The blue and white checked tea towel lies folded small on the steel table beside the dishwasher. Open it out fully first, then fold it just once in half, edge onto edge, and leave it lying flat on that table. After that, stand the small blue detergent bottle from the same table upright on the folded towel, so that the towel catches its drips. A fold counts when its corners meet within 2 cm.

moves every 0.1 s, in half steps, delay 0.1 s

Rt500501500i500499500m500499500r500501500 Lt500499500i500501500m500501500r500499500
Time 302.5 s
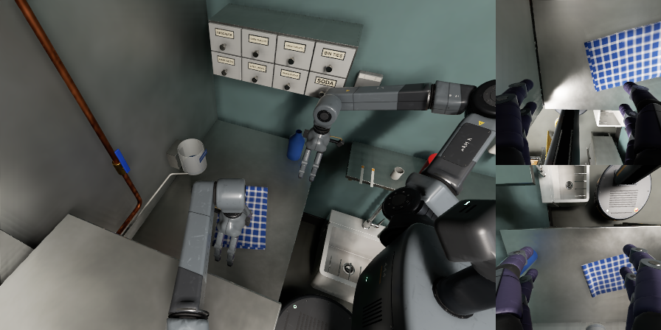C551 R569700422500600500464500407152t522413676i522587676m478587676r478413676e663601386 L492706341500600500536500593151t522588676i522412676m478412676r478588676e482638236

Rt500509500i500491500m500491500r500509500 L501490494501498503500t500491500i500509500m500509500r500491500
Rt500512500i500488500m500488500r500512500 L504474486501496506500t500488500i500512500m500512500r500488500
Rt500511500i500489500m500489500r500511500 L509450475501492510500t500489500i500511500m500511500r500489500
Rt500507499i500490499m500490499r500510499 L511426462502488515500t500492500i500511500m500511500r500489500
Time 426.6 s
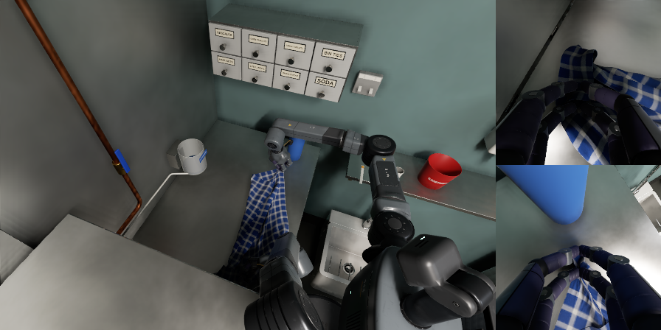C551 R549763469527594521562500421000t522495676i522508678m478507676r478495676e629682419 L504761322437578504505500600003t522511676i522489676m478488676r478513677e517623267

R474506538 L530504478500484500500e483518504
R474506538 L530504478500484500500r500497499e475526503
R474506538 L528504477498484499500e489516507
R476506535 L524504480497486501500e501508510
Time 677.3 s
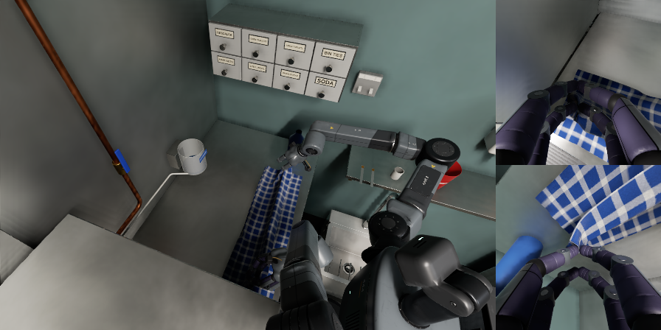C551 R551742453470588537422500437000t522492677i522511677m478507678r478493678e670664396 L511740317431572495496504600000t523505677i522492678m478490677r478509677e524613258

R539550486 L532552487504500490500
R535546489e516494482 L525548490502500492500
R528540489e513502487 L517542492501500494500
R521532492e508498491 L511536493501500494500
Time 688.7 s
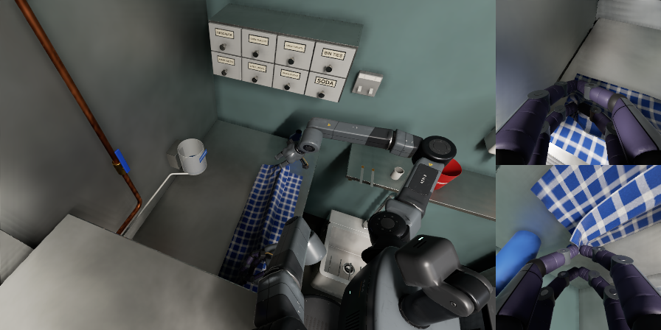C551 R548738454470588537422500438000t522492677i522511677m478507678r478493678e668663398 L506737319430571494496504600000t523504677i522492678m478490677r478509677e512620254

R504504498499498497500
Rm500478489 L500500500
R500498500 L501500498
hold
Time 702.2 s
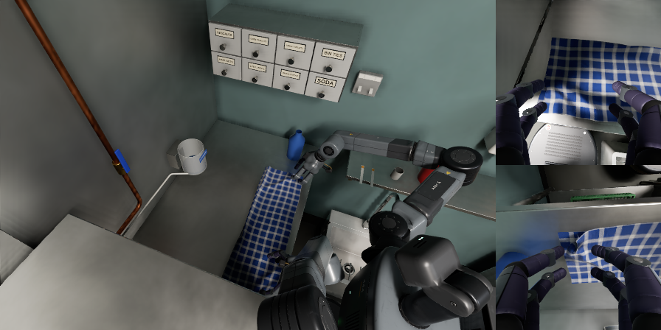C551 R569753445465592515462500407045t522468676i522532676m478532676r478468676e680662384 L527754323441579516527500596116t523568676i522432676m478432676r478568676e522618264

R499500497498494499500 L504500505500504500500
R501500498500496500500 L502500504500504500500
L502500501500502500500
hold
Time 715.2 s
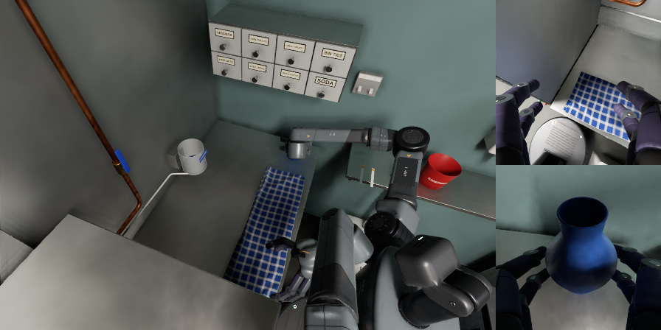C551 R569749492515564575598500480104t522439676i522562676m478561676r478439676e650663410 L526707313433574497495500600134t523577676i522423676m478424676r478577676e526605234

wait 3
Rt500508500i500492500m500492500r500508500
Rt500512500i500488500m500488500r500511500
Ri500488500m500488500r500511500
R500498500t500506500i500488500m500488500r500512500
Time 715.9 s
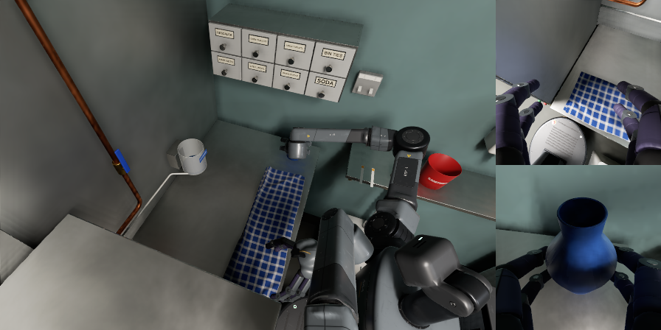C551 R569749492515564575598500480086t522448676i522553676m478553676r478447676e650663410 L526707313433574497495500600134t523577676i522423676m478424676r478577676e526605234

Rt500503500i500488500m500501500r500512500
Rt500507500i500488500m500502500r500512500
Rt500511500i500500499m500503500r500499500
Rt500512500i500501500
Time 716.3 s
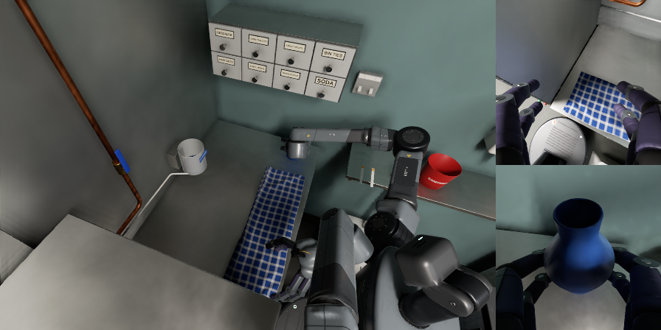C551 R569749492515564575598500480070t522455676i522544676m478551676r478455677e650663410 L526707313433574497495500600134t523577676i522423676m478424676r478577676e526605234

Rt500500499i500495499m500495500r500505499
Rt500502499i500482498m500485499r500515498
Rt500509498i500473495m500476497r500524496
Rt500513497i500474494m500476496r500526494
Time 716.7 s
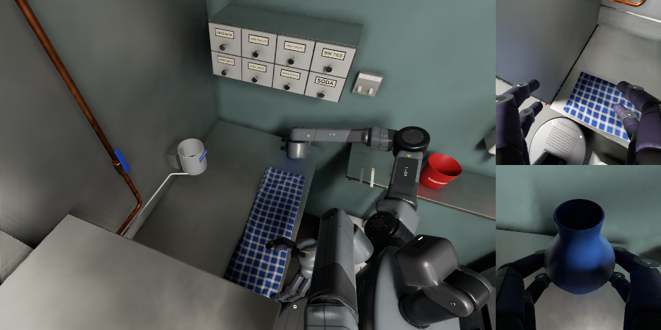C551 R569749492515564575598500480063t522459676i522541676m478547676r478456676e650663410 L526707313433574497495500600134t523577676i522423676m478424676r478577676e526605234

Rt500513497i500477495m500479496
Rr500526494
R499500497
Rt500510498m500479496
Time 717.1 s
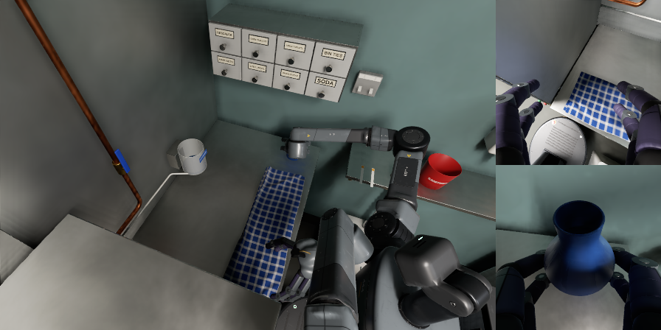C551 R569749492515564575598500480060t522461675i522540676m478547676r478457676e650663410 L526707313433574497495500600134t523577676i522423676m478424676r478577676e526605234

hold
R500494500e506504499
R499484497
R499468494
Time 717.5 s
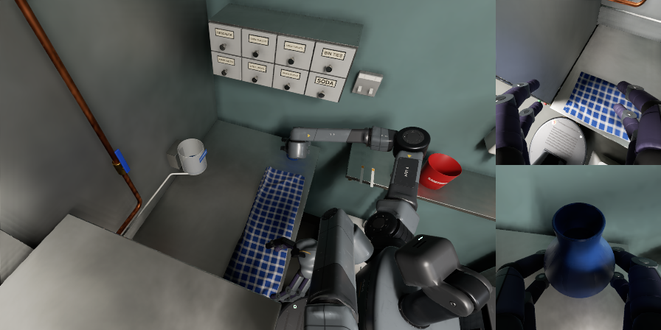C551 R569748492515564575598500480058t522462675i522539676m478547676r478457676e651663410 L526707313433574497495500600134t523577676i522423676m478424676r478577676e526605234

R498452492
R492448479500498500500
R484458457
R476474436500496500500
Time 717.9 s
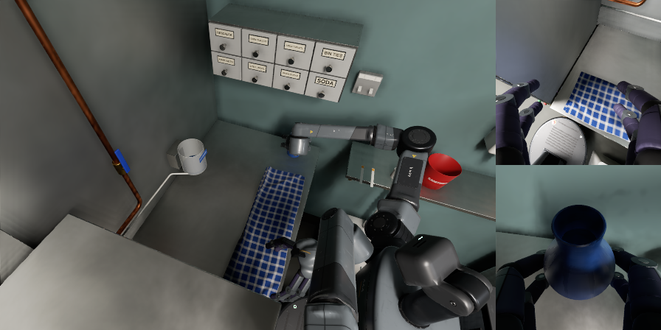C551 R567738487514564575598500481058t522462674i522539676m478547676r478457676e653660407 L526707313433574497495500600134t523577676i522423676m478424676r478577676e526605234

R468488419500494500500
R464498410500496500500
R463500407500496500500
R463498407500494500500e491522511
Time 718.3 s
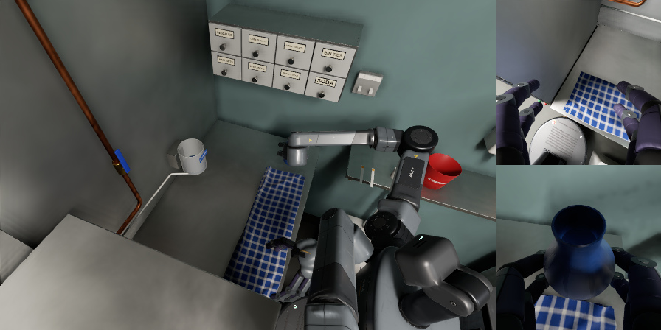C551 R561737470512564576599500485058t522462674i522539676m478547676r478457676e653660407 L526707313433574497495500600134t523577676i522423676m478424676r478577676e526605234

R463500404500494500500
R463500404500494500500
R464500405500494500500
R463500407500496500500
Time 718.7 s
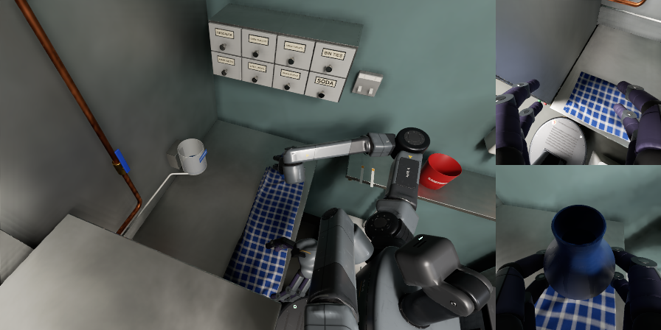C551 R552737446507564577600500491058t522462674i522539676m478547676r478457676e648666411 L526707313433574497495500600134t523577676i522423676m478424676r478577676e526605234

R463502407498496499500
R468508419498496499500
R474516435500496500500
R483526455
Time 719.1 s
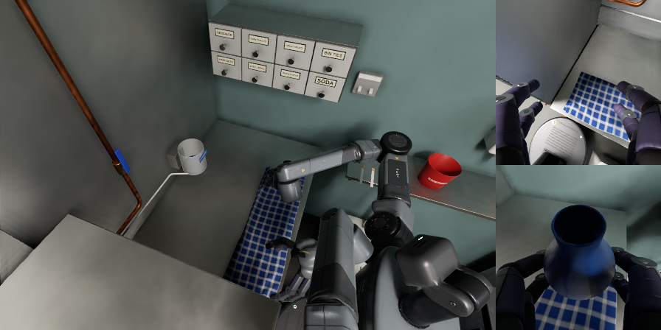C551 R545739428505564576600500494058t522462674i522539676m478547676r478457676e639677416 L526707313433574497495500600134t523577676i522423676m478424676r478577676e526605234

R491534473
R496534488
R499528494
R499518497
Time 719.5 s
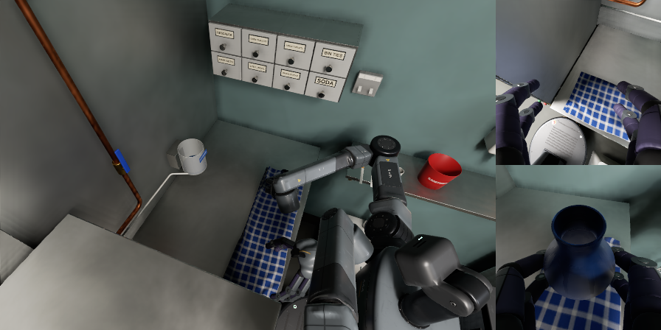C551 R543746425505564577600500494058t522462674i522539676m478547676r478457676e635682418 L526707313433574497495500600134t523577676i522423676m478424676r478577676e526605234

R499512497
R500506500
R500502500
hold
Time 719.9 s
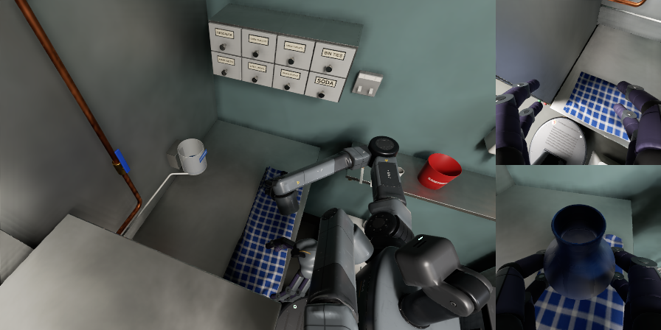C551 R543748425505564576600500494058t522462675i522539676m478547676r478457676e635683418 L526707313433574497495500600134t523577676i522423676m478424676r478577676e526605234

hold
R500498500497498501500
R501500503496498500500
R501500506493500500500
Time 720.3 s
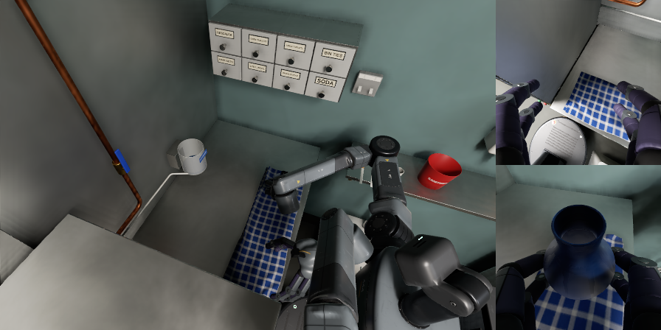C551 R543748425504566575600500495058t522462675i522539676m478546676r478457676e636682418 L526707313433574497495500600134t523577676i522423676m478424676r478577676e526605234

R500500507490502501500
R500500507490500501500
R500498504
R500498500497500501500
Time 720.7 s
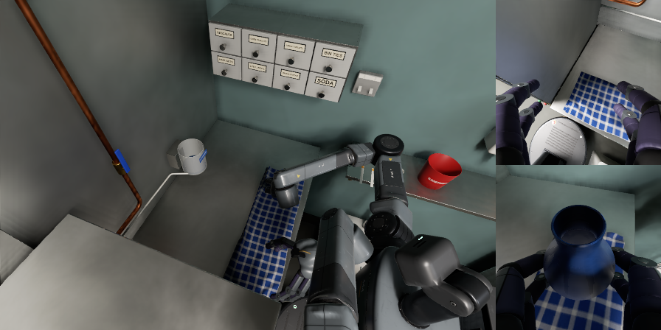C551 R543749426504570571600500495057t522462674i522539676m478547676r478457676e637679417 L526707313433574497495500600134t523577676i522423676m478424676r478577676e526605234

hold
hold
R500500500t500506500i500485497m500483498r500519497
Rt500502499i500495499m500494499r500507499
Rt500499500i500501500m500501500r500499500
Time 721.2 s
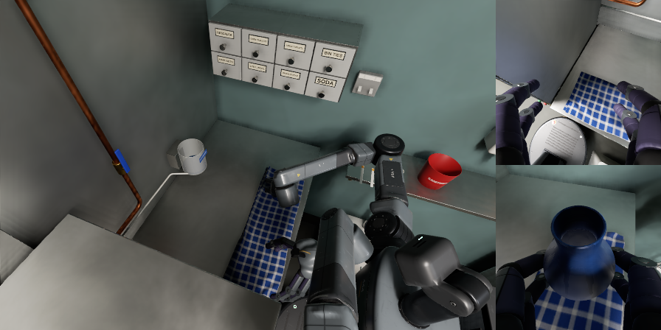C551 R543749426504571571600500494058t522462675i522539676m478547676r478457676e638679417 L526707313433574497495500600134t523577676i522423676m478424676r478577676e526605234

Rt500498500i500502500m500502500r500498500
Rt500497500i500503500m500503500r500498500
Rt500496500i500503500m500503500r500497500
Rt500485501i500515500m500512500r500488500
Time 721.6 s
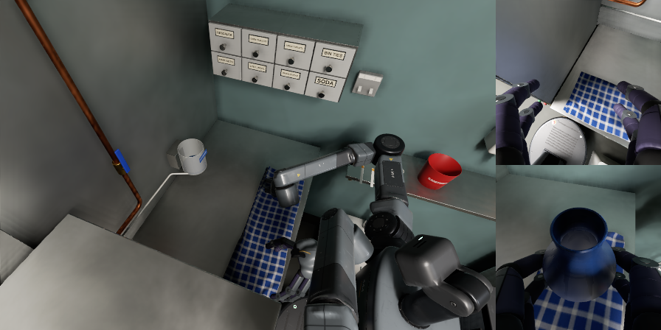C551 R543749426504571570600500494064t522459675i522542676m478550676r478453676e638679417 L526707313433574497495500600134t523577676i522423676m478424676r478577676e526605234

Rt500481501i500520500m500516500r500483500
Ri500516500m500511500r500488500
Rt500492500m500502500
hold
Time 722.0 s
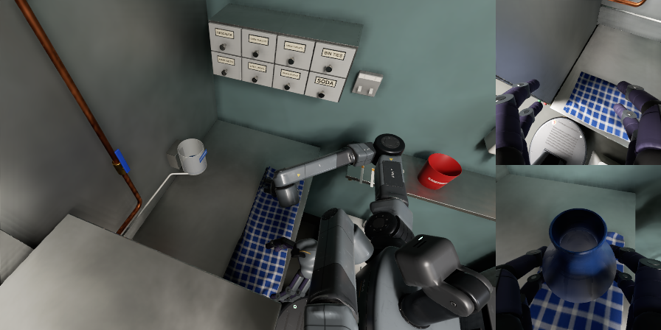C551 R543749426504571570600500494101t522440676i522560676m478564676r478439676e638679417 L526707313433574497495500600134t523577676i522423676m478424676r478577676e526605234

hold
hold
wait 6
Re497492501 Le501500498
hold
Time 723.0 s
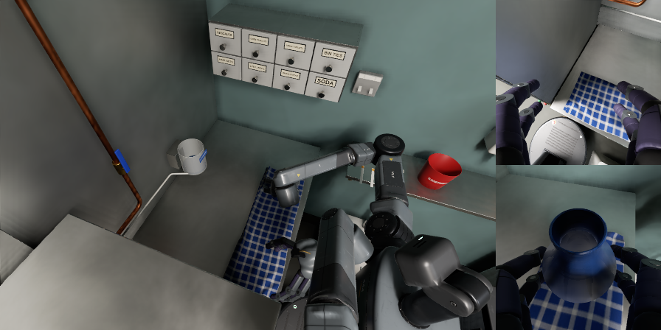C551 R543749426504571570600500494104t522438676i522561676m478562676r478439676e638679417 L526707313433574497495500600134t523577676i522423676m478424676r478577676e526605234

hold
Re497490498
hold
Re498490499
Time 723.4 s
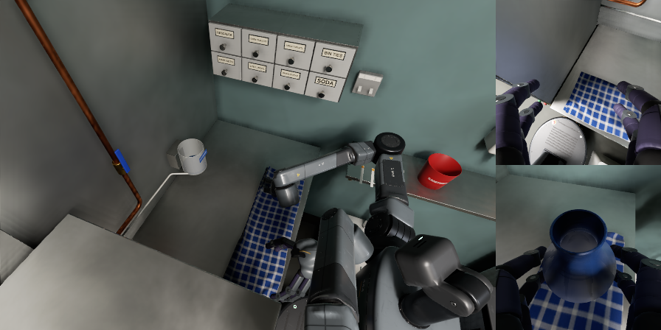C551 R543748426504571570600500494104t522438676i522561676m478562676r478439676e637677417 L526707313433574497495499600134t523577676i522423676m478424676r478577676e526604234

hold
Re493486500
R500498500
Re496482500
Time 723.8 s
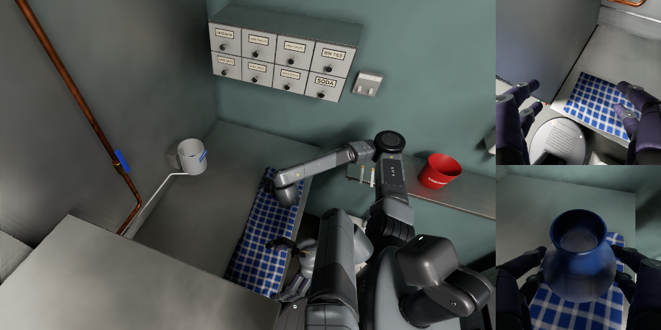C551 R543748426504571571600500494104t522438676i522561676m478562676r478439676e637675417 L526707313433574497495499600134t523577676i522423676m478424676r478577676e526604234

Re496480500
Re491476499
Re489472498
Re489466498
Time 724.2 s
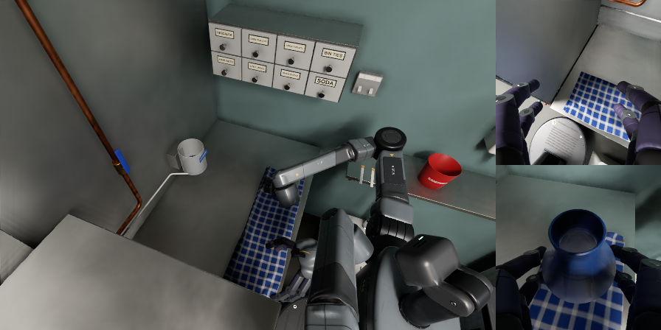C551 R543749426504571571600500494104t522438676i522561676m478562676r478439676e635669417 L526707313433574497495500600134t523577676i522423676m478424676r478577676e526605234

Re488460497
Re484454495
Re481450493
Re477446491
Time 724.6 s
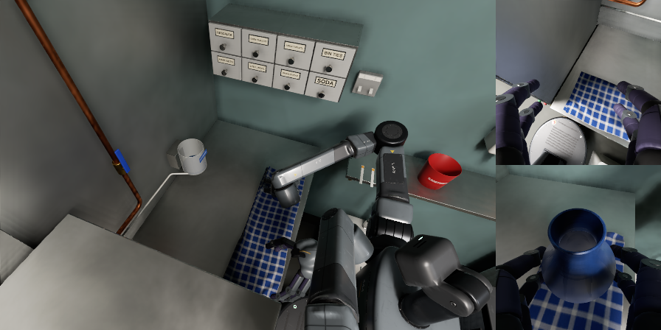C551 R544749426504571571600500494104t522438676i522561676m478562676r478439676e631659416 L526707313433574497495500600134t523577676i522423676m478424676r478577676e526605234

Re479444489
Re473444486
Re473446483
Re474446482
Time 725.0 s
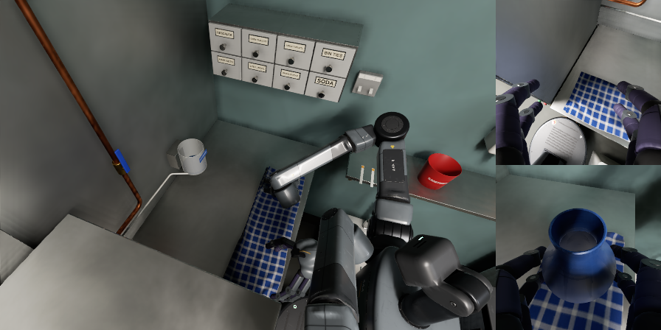C551 R544749426504571571600500494104t522438676i522561676m478562676r478439676e627650414 L526707313433574497495500600134t523577676i522423676m478424676r478577676e526605234

Re470448479
Re470446477
Re471450475
R500494493e481466481
